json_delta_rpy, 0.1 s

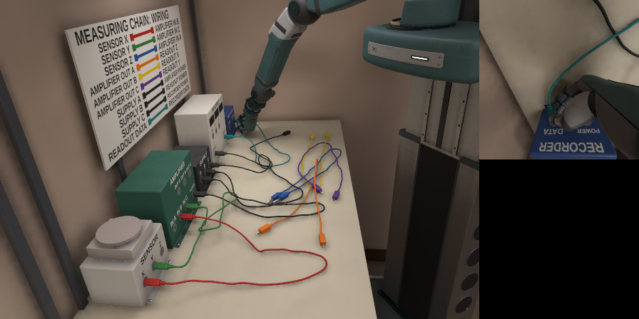R 253 -701 45, 16 -96 -22, 10 24 -96, 7, tips 14 36 124, 23 59 125, 6 57 125. Base. Camera 711 651 567, -28 -86 -44, -93 35 -9

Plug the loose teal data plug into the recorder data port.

{"arm": {"position": {"x": 1.3, "y": -0.5, "z": 0.1}, "grip": 0.00}}
